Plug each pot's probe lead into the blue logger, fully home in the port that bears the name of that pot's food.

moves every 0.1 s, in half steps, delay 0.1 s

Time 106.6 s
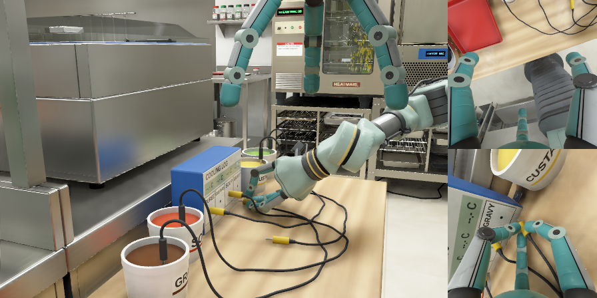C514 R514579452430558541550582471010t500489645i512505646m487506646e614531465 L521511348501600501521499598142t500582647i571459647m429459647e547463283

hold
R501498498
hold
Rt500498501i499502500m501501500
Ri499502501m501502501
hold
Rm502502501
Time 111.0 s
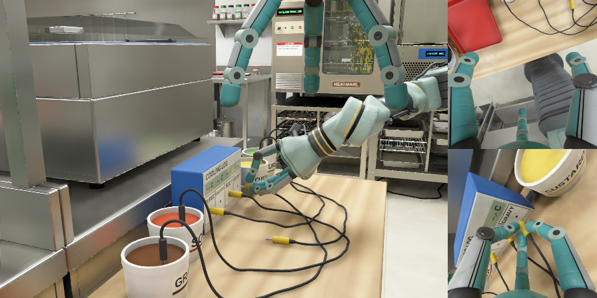C514 R515570452424559526556580481011t500487646i512507647m488506647e621522470 L521511348501600501521499598142t500582647i571459647m429459647e547463283

R497498501
R496498500
R496496498
R496496498m508500496
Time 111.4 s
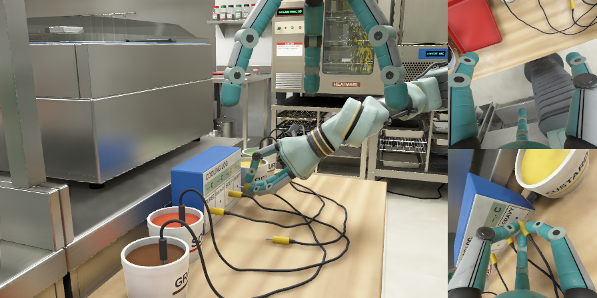C514 R515570453423559525556581481011t500487646i512507647m488506647e622522470 L521511348501600501521499598142t500582647i571459647m429459647e547463283

R497496501
R496496500
R496496500i492499497
R496496500
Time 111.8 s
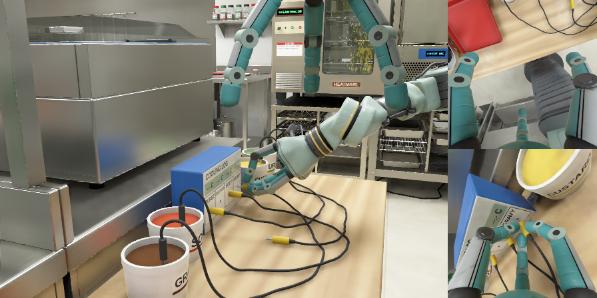C514 R514570453423559525556581481011t500487646i512507647m488507646e621522470 L521511348501600501521499598142t500582647i571459647m429459647e547463283

R496496500
R496496500i492498496
R496496500
R496496500
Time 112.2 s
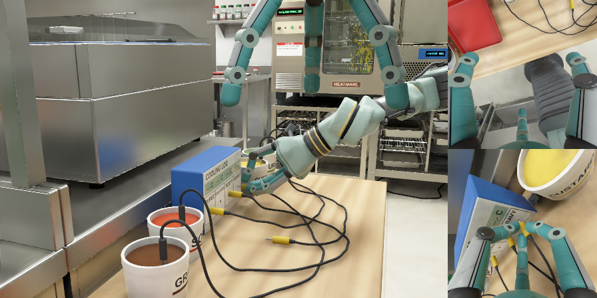C514 R513570453423559525556581481012t500487646i512507647m488507646e621522470 L521511348501600501521499598142t500582647i571459647m429459647e547463283

Ri492498497m509499497
hold
Ri492497497m509498497
hold
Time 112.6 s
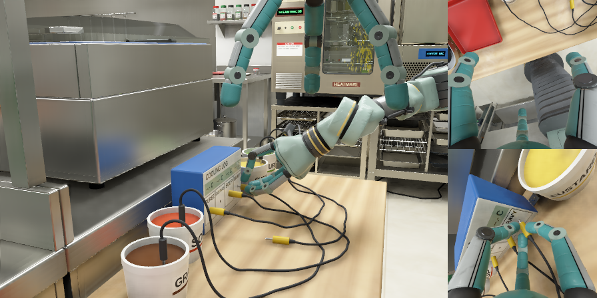C514 R513570453423559525556581481012t500487646i512508647m488508647e620522470 L521511348501600501521499598142t500582647i571459647m429459647e547463283

hold
R497496501
R495496502i492496497m509497497
hold
R495496502m510497496
hold
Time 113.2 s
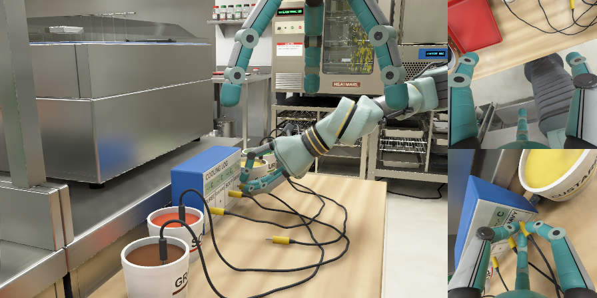C514 R512570454423559525556581481011t500487646i512507647m488507647e620522470 L521511348501600501521499598142t500582647i571459647m429459647e547463283

Ri491496496
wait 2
R496498500502500501500
hold
R493496501
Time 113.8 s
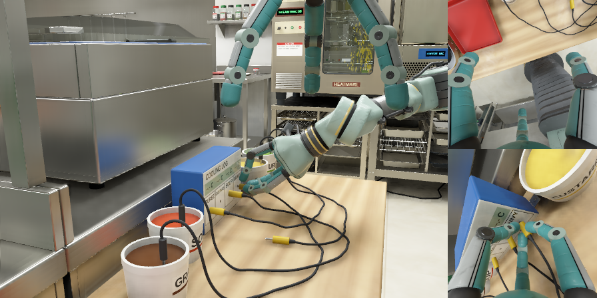C514 R512570454423559525556581481011t500487646i512507647m488507647e620522469 L521511348501600501521499598142t500582647i571459647m429459647e547463283

R492496503m509497495
R492496503
R492498503m509497495
hold
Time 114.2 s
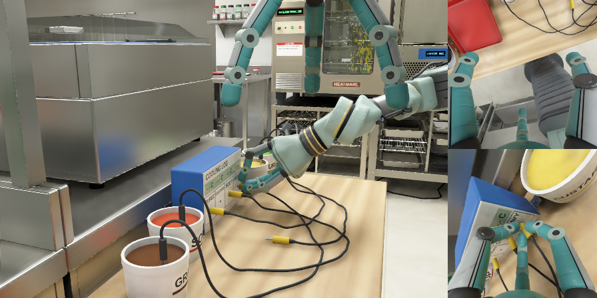C514 R511570454423559525556581482010t500487646i511506647m489506646e619522469 L521511348501600501521499598142t500582647i571459647m429459647e547463283

Ri492497496m508498497
hold
Rm507499497
Ri492498497m507499498
hold
Rt500496500i497501497m502502498
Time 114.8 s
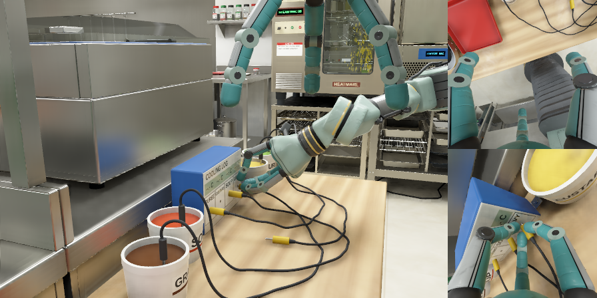C514 R511570454423559525556581482009t500487646i511505646m490506646e619522469 L521511348501600501521499598142t500582647i571459647m429459647e547463283

R501498498i498502497m501502498
R506500496i499502498m501503499
R512498493500502500500t500496501i499502499m500503500
R518500491500504500500i499502500
R524500487502506501500t500498501i500503500m499504500
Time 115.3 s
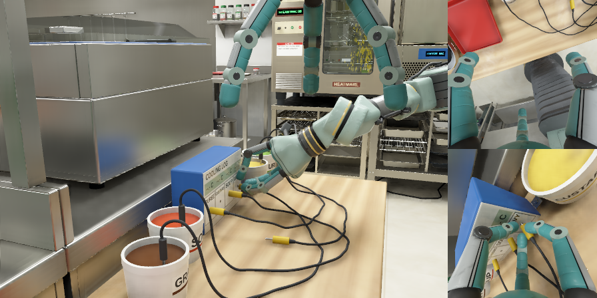C514 R511570454423559525556581481013t500484646i512506644m488507645e619522469 L521512348501600501521499598142t500582647i571459647m429459647e547463283

R528500484502508501500t500500501i501503501m499503501
R529500485501508503500t500501500m499503501
R524498487501508503500t500504499i499499500m501498500
R520498492t500512494i488491494m513491493
